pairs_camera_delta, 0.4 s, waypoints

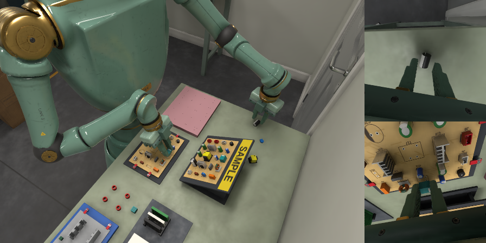R -52 101 864, 33 73 59, 51 -67 54, 18. L 301 -13 963, -2 62 78, 70 57 -43, 27. Base. Camera 1585, 1 -62 -79

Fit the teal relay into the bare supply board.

R: position x=-1 y=+4 z=+4 rotation rx=+0.2 ry=+0.0 rz=-0.3 grip=-5 | L: position x=+0 y=+0 z=+0 | base forward=+0 left=+0 turn_left=+0.0
